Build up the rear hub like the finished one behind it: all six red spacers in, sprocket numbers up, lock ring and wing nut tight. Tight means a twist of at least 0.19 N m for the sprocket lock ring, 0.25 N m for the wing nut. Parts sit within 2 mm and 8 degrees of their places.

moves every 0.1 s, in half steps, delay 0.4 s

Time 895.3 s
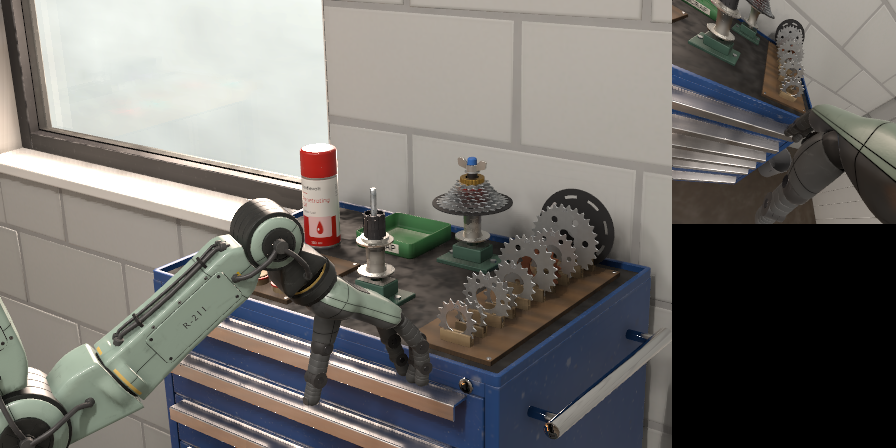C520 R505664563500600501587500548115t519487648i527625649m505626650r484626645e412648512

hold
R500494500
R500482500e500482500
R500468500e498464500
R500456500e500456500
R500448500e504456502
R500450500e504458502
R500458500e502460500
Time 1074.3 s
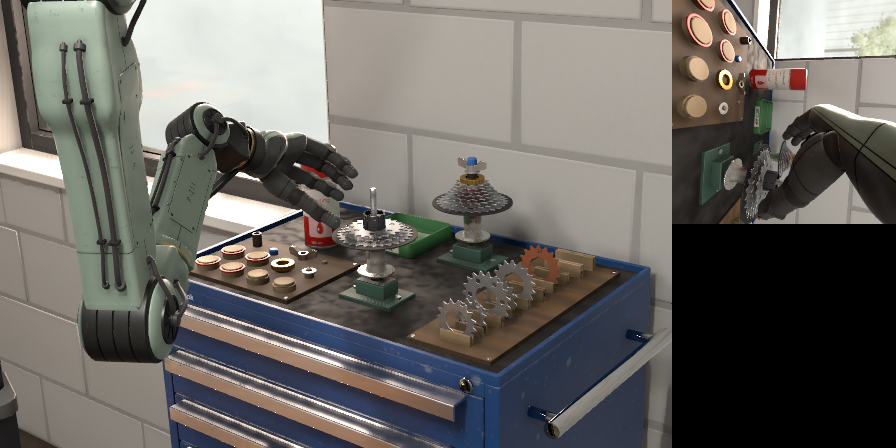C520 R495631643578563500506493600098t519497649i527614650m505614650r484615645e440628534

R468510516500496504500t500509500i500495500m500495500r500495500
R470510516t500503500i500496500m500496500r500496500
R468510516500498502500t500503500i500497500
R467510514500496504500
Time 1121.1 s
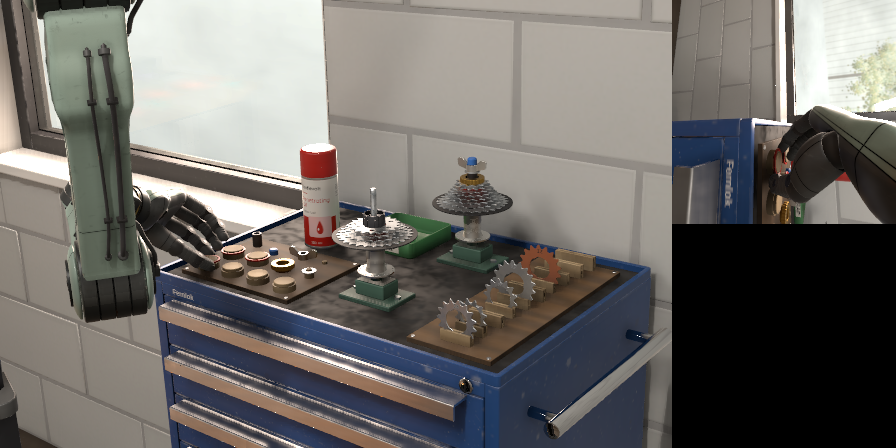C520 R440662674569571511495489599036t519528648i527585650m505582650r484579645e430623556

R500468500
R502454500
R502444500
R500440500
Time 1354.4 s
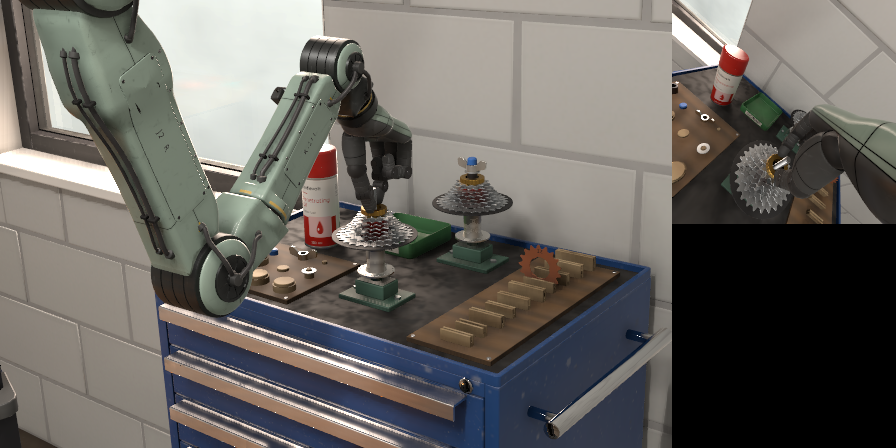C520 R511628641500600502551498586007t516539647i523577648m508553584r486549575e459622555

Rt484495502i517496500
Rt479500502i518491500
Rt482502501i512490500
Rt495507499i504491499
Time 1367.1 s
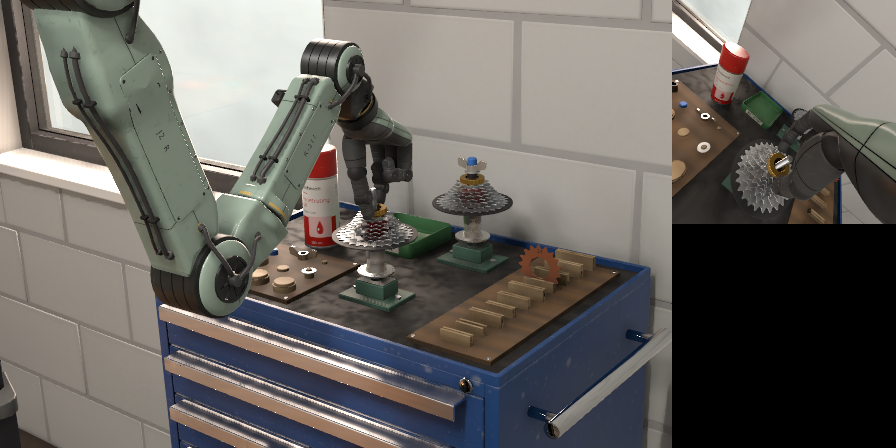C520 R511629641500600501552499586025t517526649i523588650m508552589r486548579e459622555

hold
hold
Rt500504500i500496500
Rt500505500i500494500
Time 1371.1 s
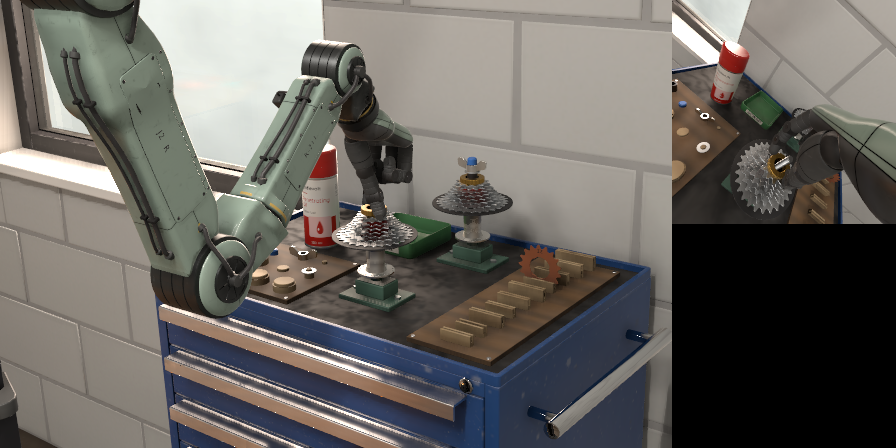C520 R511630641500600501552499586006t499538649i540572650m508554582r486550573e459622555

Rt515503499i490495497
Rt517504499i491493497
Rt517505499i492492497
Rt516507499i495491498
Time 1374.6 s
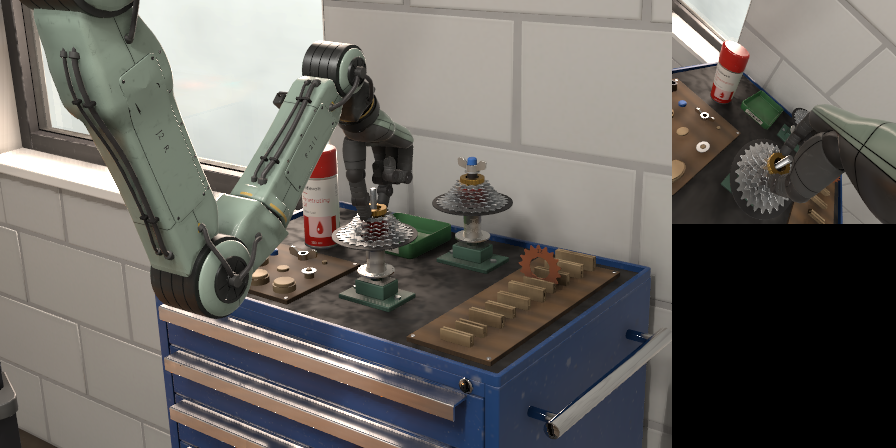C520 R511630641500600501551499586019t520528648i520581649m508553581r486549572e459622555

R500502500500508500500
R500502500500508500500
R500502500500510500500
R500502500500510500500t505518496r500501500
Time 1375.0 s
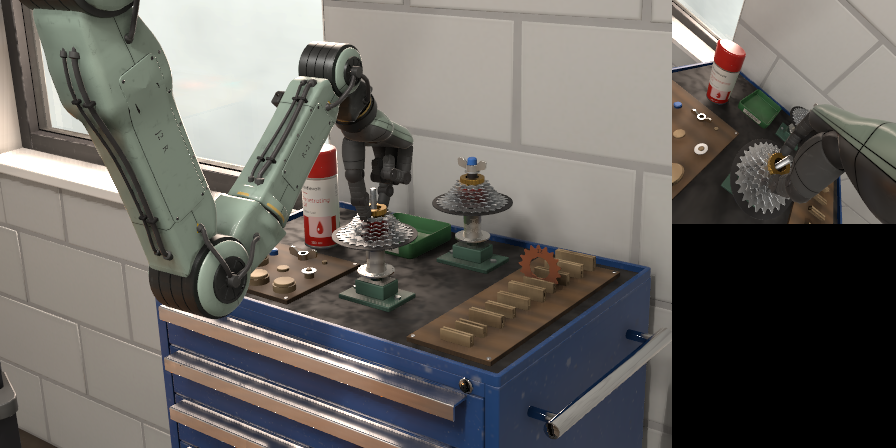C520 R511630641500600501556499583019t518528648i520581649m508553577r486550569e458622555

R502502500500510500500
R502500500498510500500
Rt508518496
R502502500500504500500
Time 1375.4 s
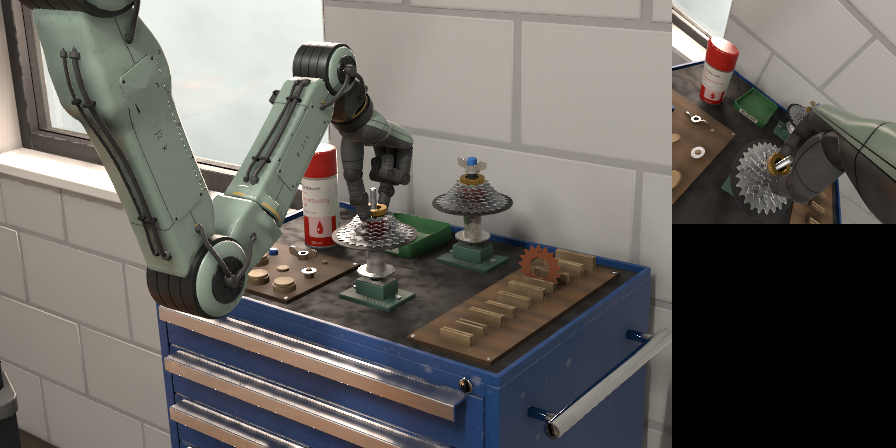C520 R511630641500600502561499579020t517529648i520581649m508554576r486551568e457623555

R502502498502504500500t503514497
R500502498500504500500t502515497
R500502500500504500500
R500502500500504500500
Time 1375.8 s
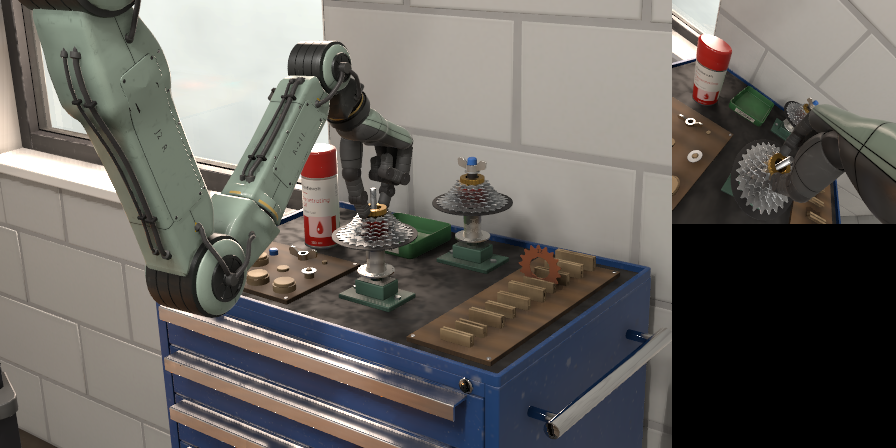C520 R511630641500600501565500576017t518531648i521580650m508554576r486552568e457622556

R500504500500504500500
R500504500500504500500
R502502500500504500500
R502504500500504500500
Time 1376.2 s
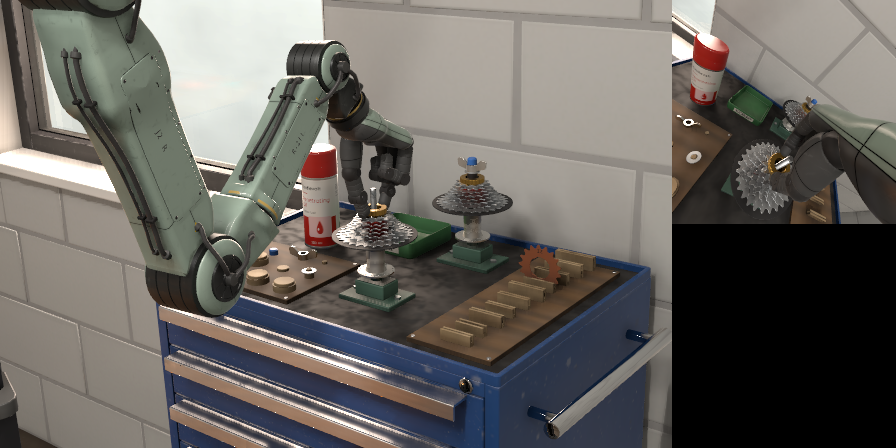C520 R511630641500600501567499574016t518532648i520580649m508554576r486552568e457622556

R500504500500504500500
R500504498500504500500
R502504500500506500500t504516496i503483496
R500502500500508500500
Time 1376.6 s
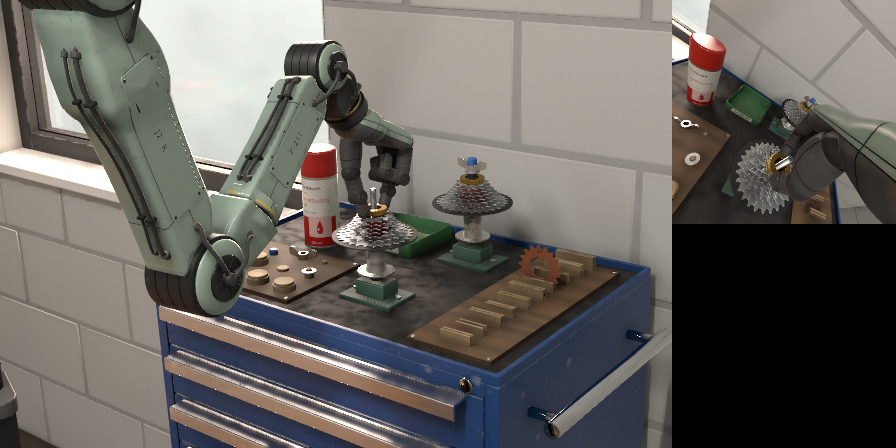C520 R511630641500600501569499572016t517532648i521580649m508554576r486552568e457622556

R500502500500510500500
R500504502500510500500t503515497i501485496
R500504500498510500500t504513497i501487496
R500502500498510500500t504512498i501489497
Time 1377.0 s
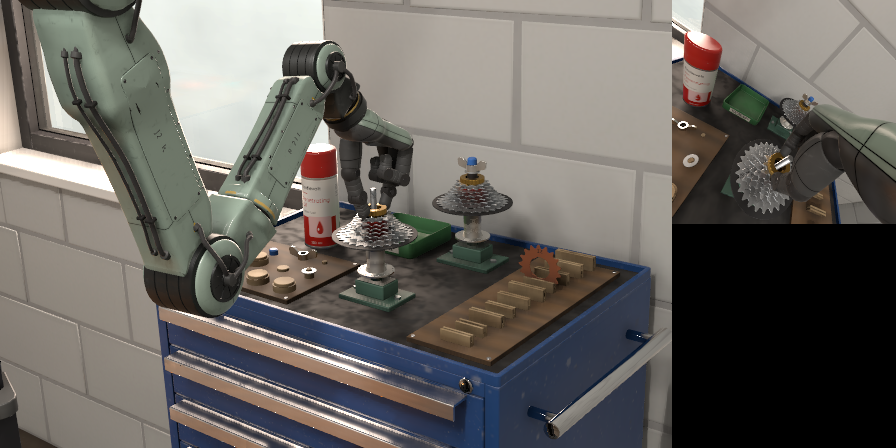C520 R511630641500600502571499570016t517532648i521580650m508554576r486552568e456622556

R500502502500508500500t504510498i501490497
R498502502500508500500t504509499i501491498
R498502500500510500500t505509499
R500504500500510500500
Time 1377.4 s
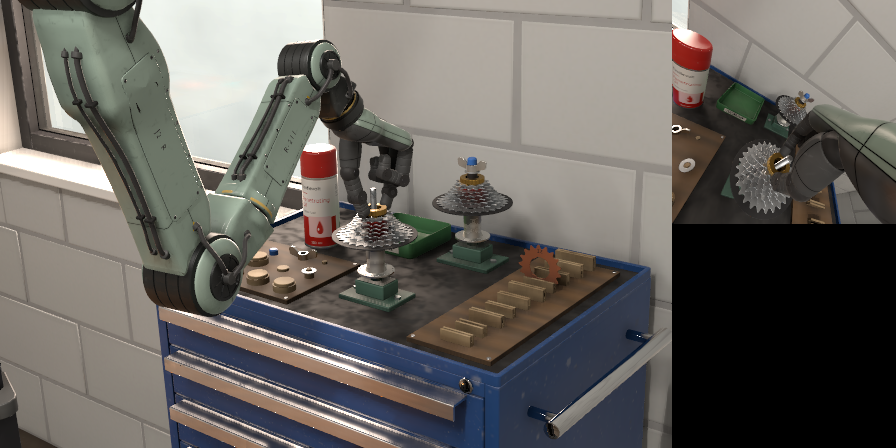C520 R511630641500600501576499565015t517532648i521580650m508554576r486552568e456622556

R498504502500506500500t505508499i500492498
R500504502500504500500t504506498i500493498
R500504500500504500500t503502499i500498499
R500502500500504500500m500500503r500499502
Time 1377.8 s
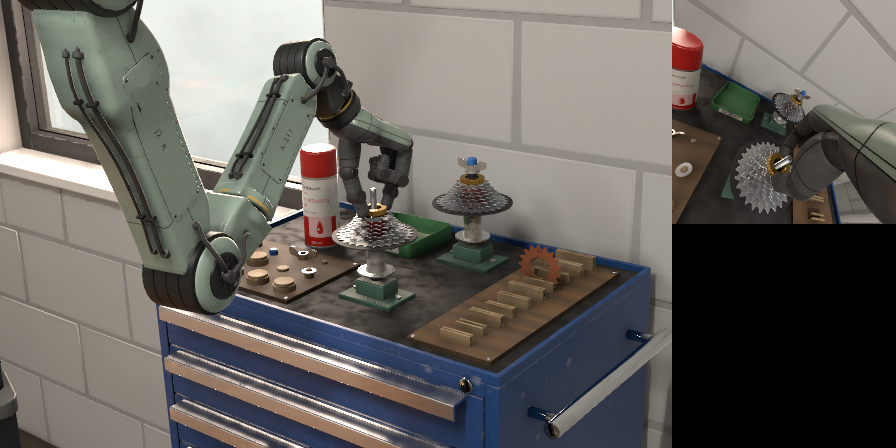C520 R511630641500600502581499559016t516532648i521580650m508554576r486552568e455622557

R500502502500504500500t502507499i501493499m500500504r500498503
R500502502500504500500t502512498i502488497r500499502
R498502502500506502500t502517496i502483495m500500499
R498502502498508502500r500501498
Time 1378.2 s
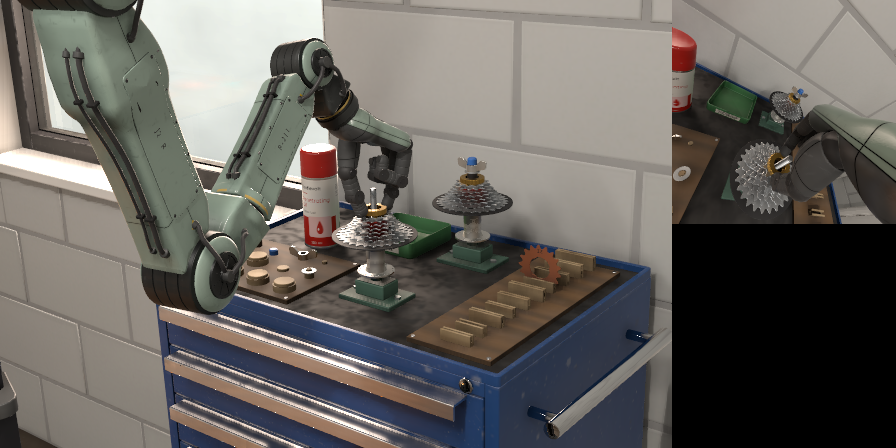C520 R511630641500600502583499556017t518531648i520580650m508554576r486552568e455622557

R500502502498510500500i502484496m500500498
R500502500500510500500t503515497m500500498
R498502500500508500500i502486496
R500502500500508500500t504513497i502487496r500500499
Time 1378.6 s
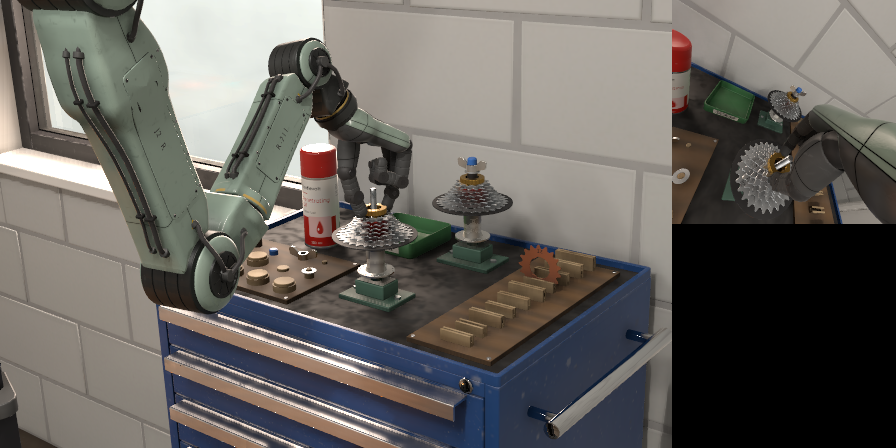C520 R511630641500600502585499553016t518532648i521580650m508554579r486551570e455622558

R500502500500510500500t505510498i502489497m500501500
R500502500500510500500t504509499i501490498
R500502500498506500500i501491498
R500502500498504500500
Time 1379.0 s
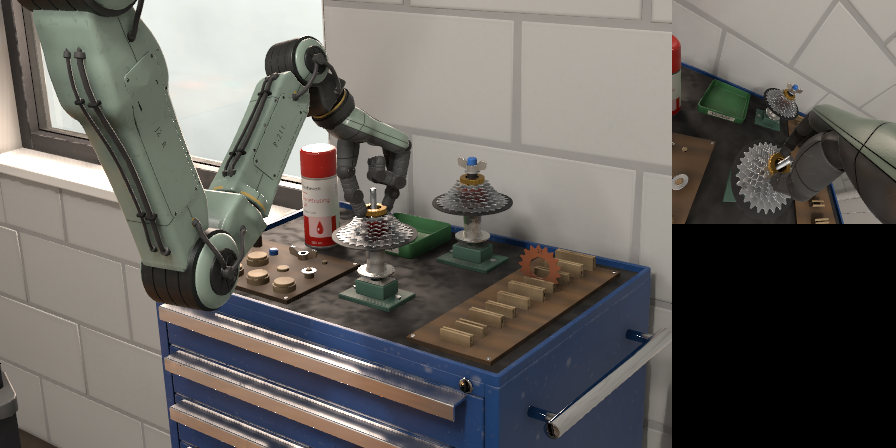C520 R511630641500600502588499548015t516532648i520580650m508554576r486551568e455622559

R500504500500504500500t505507498i501492498
R500504500500504502500t504505499i500494499
R500502502500504502500t504504499i500496499m500499502r500500502
R500502502500504500500t503506499i501493498
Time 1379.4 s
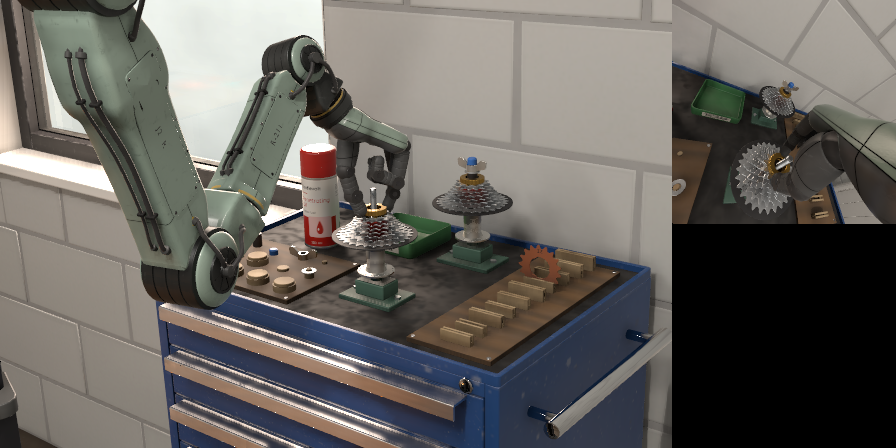C520 R511630641501600501591499542016t516532648i521580650m508554576r486551567e455622560

R498502502500506500500t502508499r500500501
R498502502500508500500t502510498i501491498m500500499r500500499
R498502502500510500500t503513497i502487497
R500502500498510500500i502486497
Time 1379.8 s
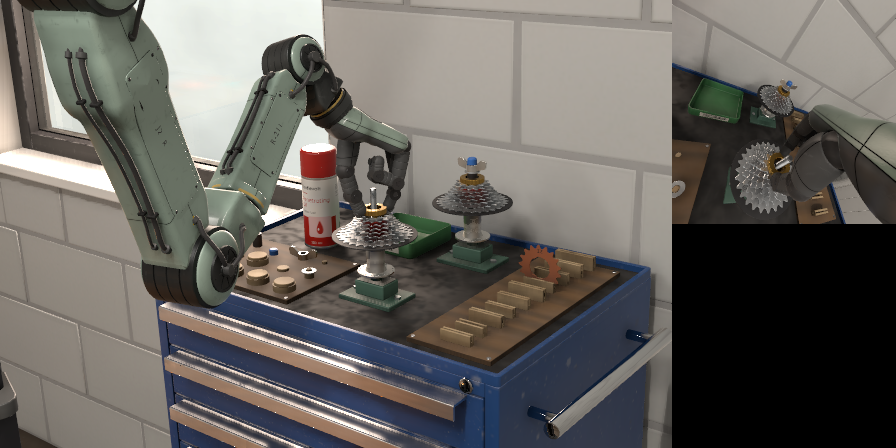C520 R511630641500600502592499540017t517531648i520580650m508554577r486551568e455621560

R500502500498510500500i502487497m500501499
R500504502500510500500t504511498
R500502500500508500500t504510498i501489497
R500502500500508502500t505509499i501490498
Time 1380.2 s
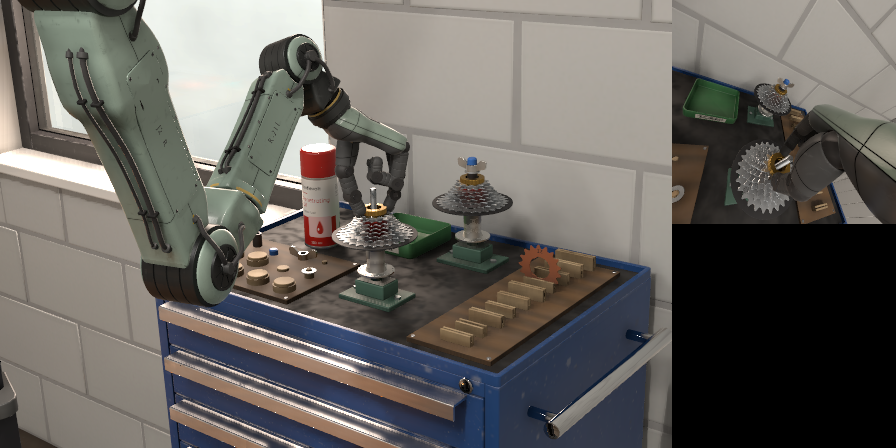C520 R511630641500600502594499534016t516532648i521580650m508554577r486551568e454621561

R500502502500508502500t505508499i501491498
Rt505507499
R498504502498504500500t505506499i500494498
Rt505505500i500495499m500499501r500500501
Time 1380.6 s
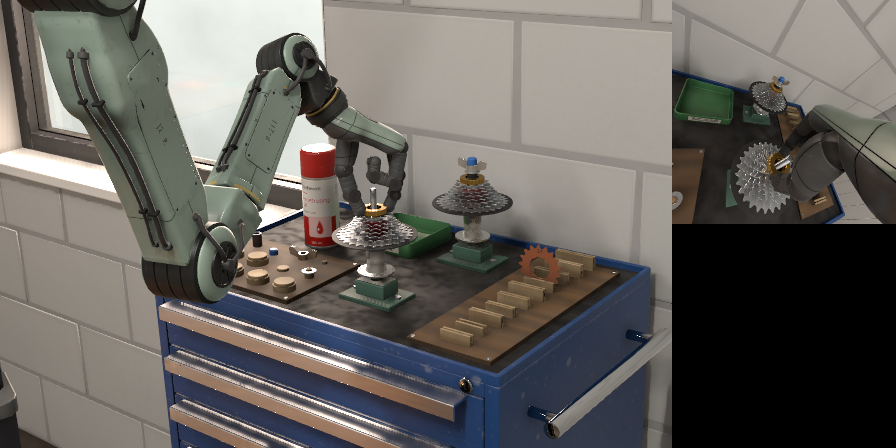C520 R511630641501600502596499528016t516532648i521580650m508554576r486551568e454621562

R498504502500504500500t503505500m500499502r500499502
Rt502507499i501492499m500499502
R500502502500506500500
R500502502500508500500t501505499i501494499
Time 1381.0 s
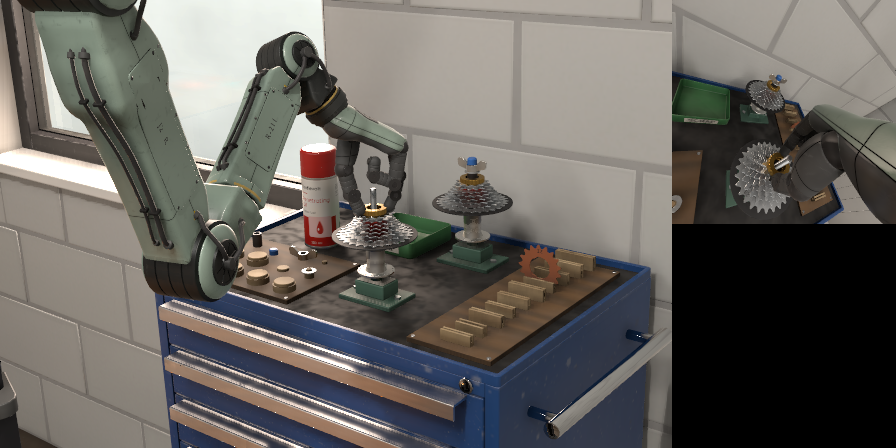C520 R511630641500600501597499525016t516532648i521580650m508554576r486551568e454620563

Rt501504499i500495499m500500502r500500501
Rt502503499i501496499m500500503r500500502
Rt502502500i500497499m500500504r500499503
Rm500500504r500499504
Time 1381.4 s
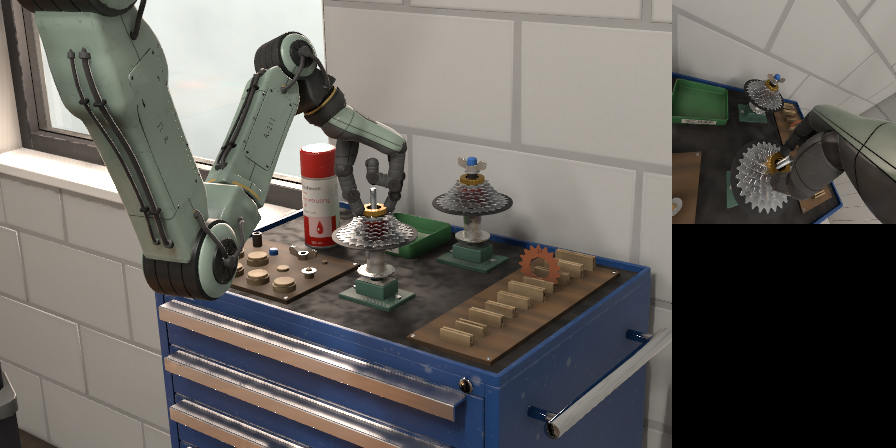C520 R511630641501600502598499521016t517532649i520580650m508553578r486550570e454620563

Rt502504499i501495499m500499504r500499504
Rt502510498i501490498m500500502r500500501
Rt502516496i502484496m500500498r500501498
Rt503518496i503481495m500500496r500500497
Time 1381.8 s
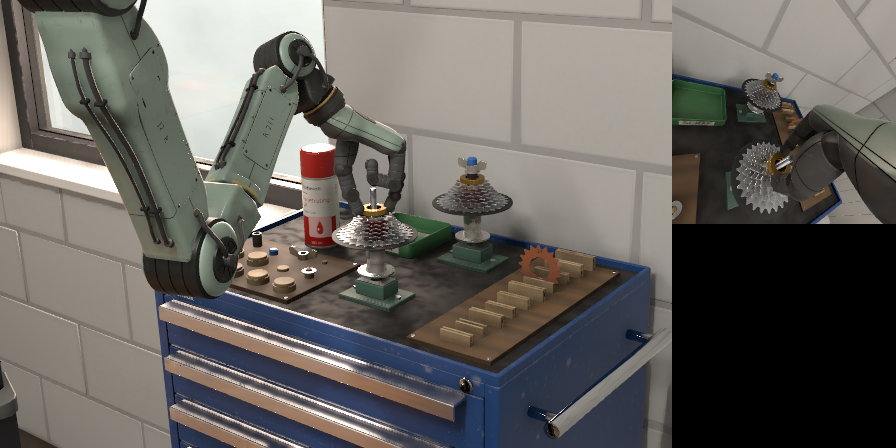C520 R511630641501600502598499519016t517531648i521580650m508553581r486550572e454620564

Rr500501497
Ri503481494m500500496r500501497
Rt502518495r500501497
Rm500501497r500501497
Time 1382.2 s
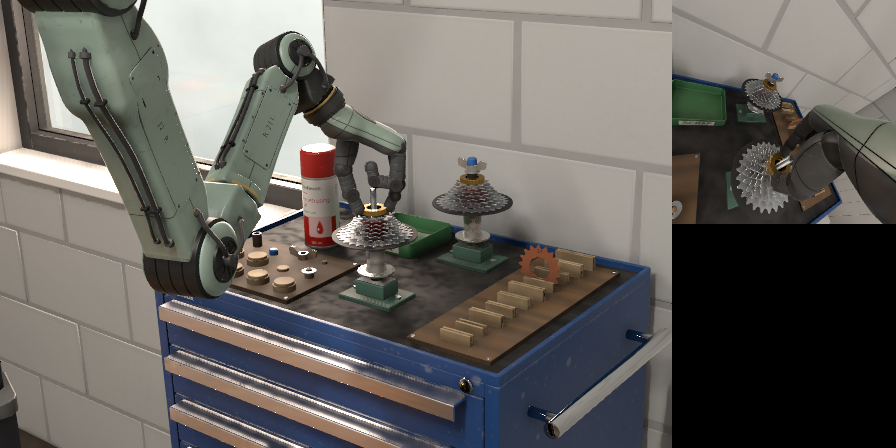C520 R511630641501600502598499519015t517532648i520580650m508553584r486550574e454620564

hold
hold
hold
hold
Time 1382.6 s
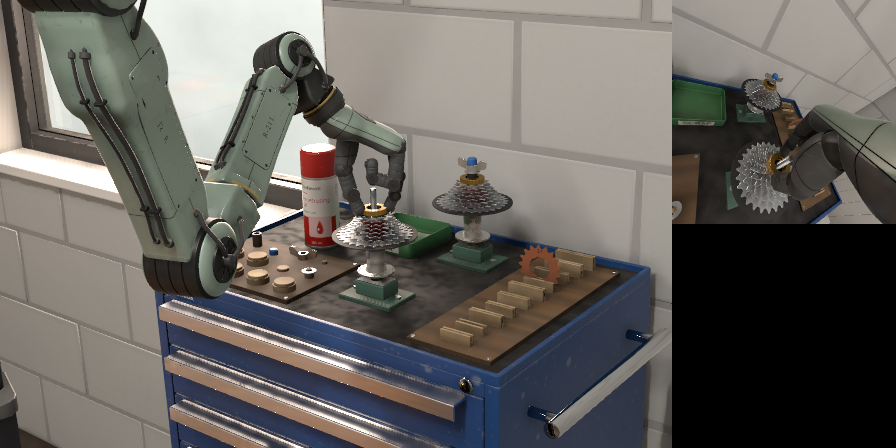C520 R511630641501600502598499519015t517532648i521580650m508553578r486551570e454620564

Rt501512497i502486496m500501499
Rt500504499i500496499m500500499
Rt500499500i500501500m500499500
Rm500499501
Rt500499500i500501500m500500501
Ri500502500
Rt501496500i500504500
R502500500t501492500i499508500m500499504r500499504
Rt503490500i499511500m500500507r500498507
Rt503492500i499510500m500500507r500497508
Rt502498500i500502500m500500507r500499506
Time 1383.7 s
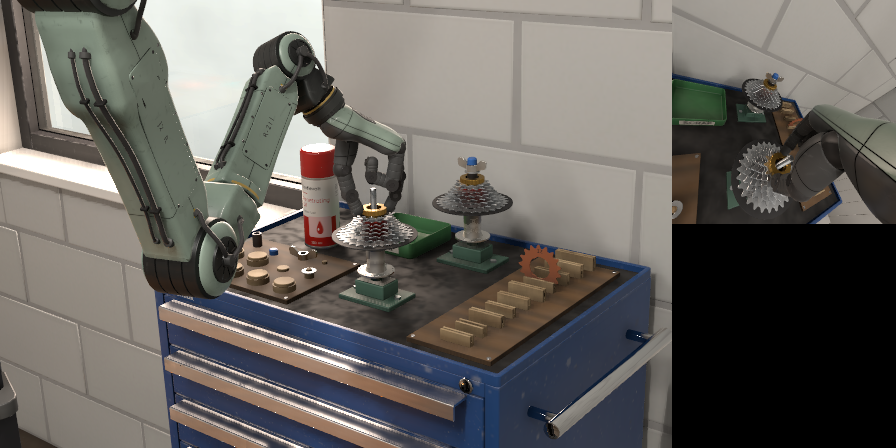C520 R511630641501600502598499519018t516530648i520581650m508553577r486551568e454620564

Rt500501500i500498500m500500505r500500504
Rt500502500i500497500m500500504
R500498500r500500502
hold
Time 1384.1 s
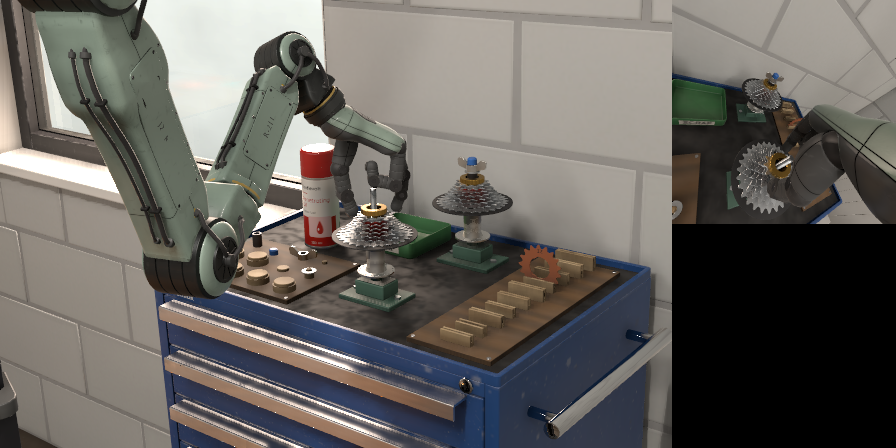C520 R511630641501600501598499519033t519521648i519592650m508553584r486549575e454620564

R500498500
hold
R500498500500494500500
R500500500500488500500
R500500500500482500500
R500500498500476500500
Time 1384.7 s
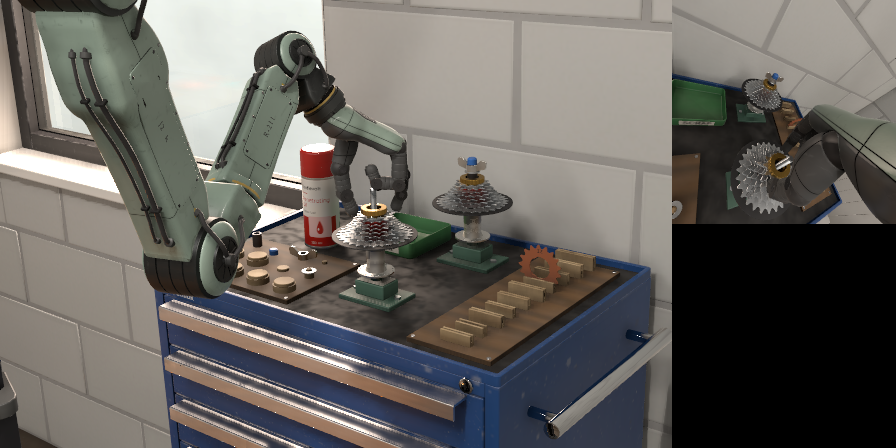C520 R511630641501600501598499519030t519522648i519590650m508552589r486549580e454620564

R500500498500472502500
R500500500500470502500
R502500502500468500500
R502502500500468500500
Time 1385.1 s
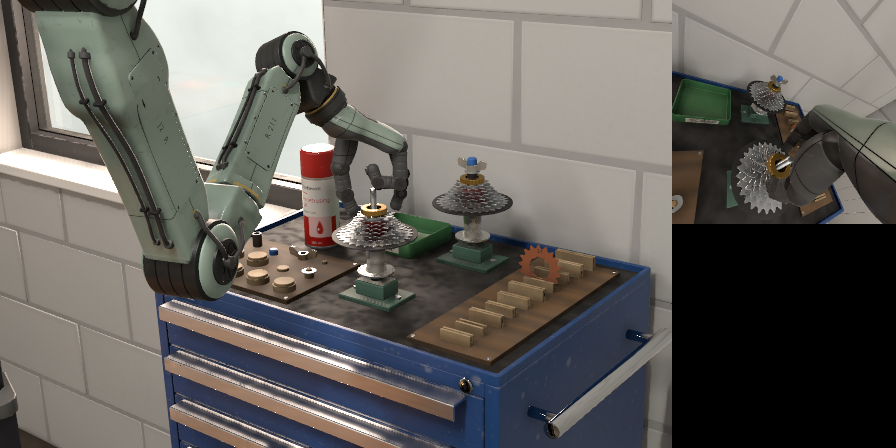C520 R511630641501600501596499528030t519522648i519590650m508552589r486549580e454621562

R502500498502470500500
R500500498502470500500
R500500500500470500500
R500498500500468502500
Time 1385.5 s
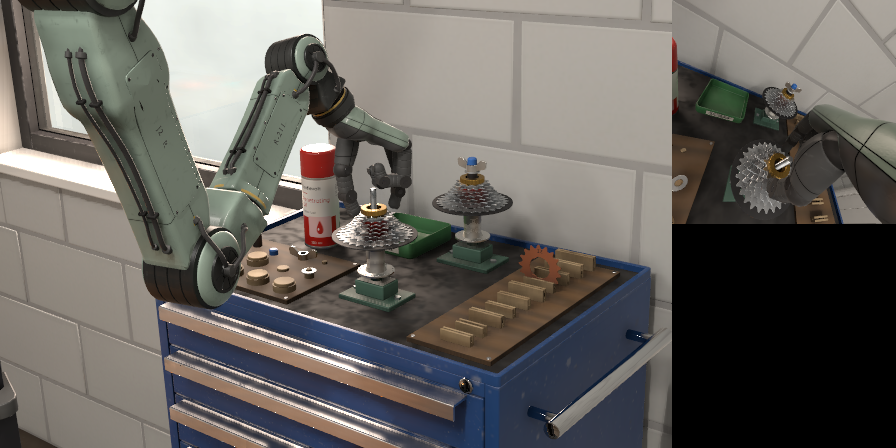C520 R511630641500600501587500549030t519522648i519590650m508553589r486549580e455622559

R500498502500468502500
R502500500500470500500
R500500500500470500500
R500498500500470500500
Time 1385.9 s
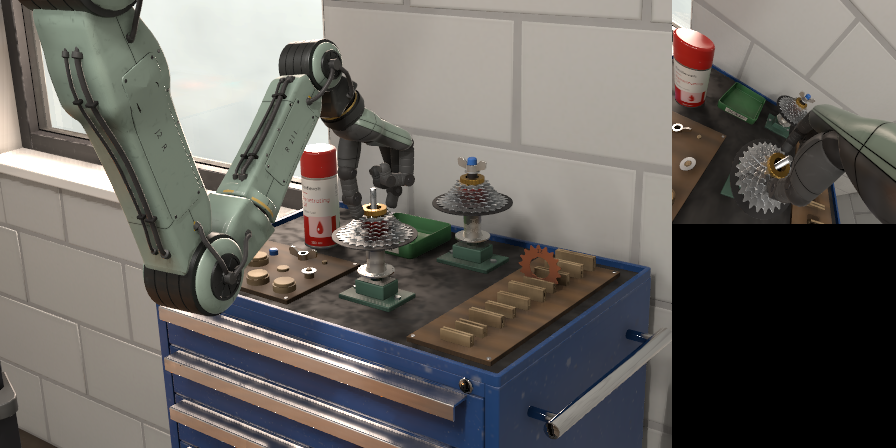C520 R511630641500600501573500569030t519522648i519590650m508553589r486549580e456622556

R500500500500474500500
R500502500500478502500
R500500500500484502500
R500498498500490500500
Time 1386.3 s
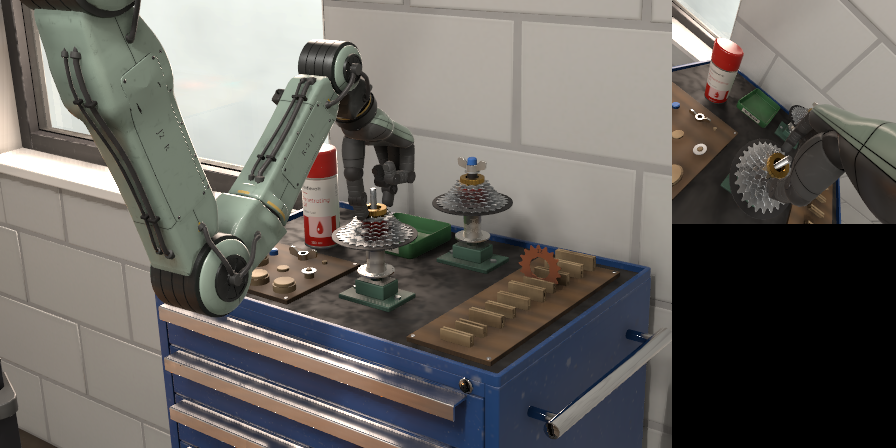C520 R511630641499600501554500584030t519522648i519590650m508553589r486549580e459622555

R500500498500494500500
hold
hold
Rt500499500
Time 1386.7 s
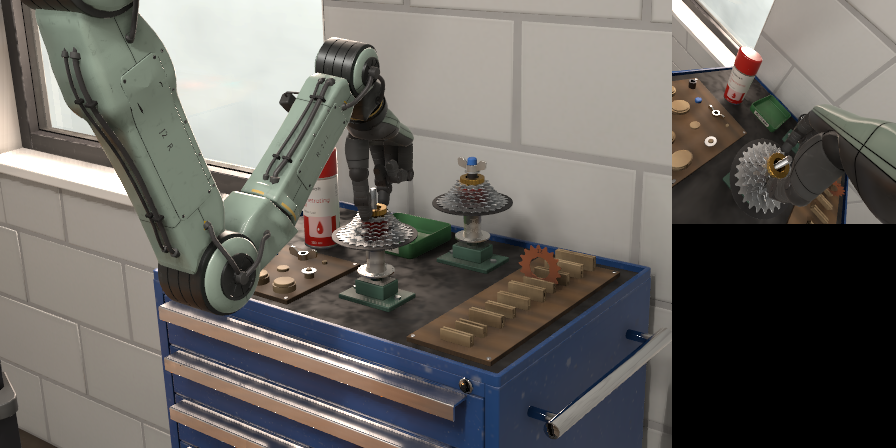C520 R511630641499600500538500592030t519522648i519590650m508553589r486549580e461622556

Rt500503500i500496500
R498502502t500504500i500495500
Ri500495500
Rt500503500i501495500
Rt500503500i501495500
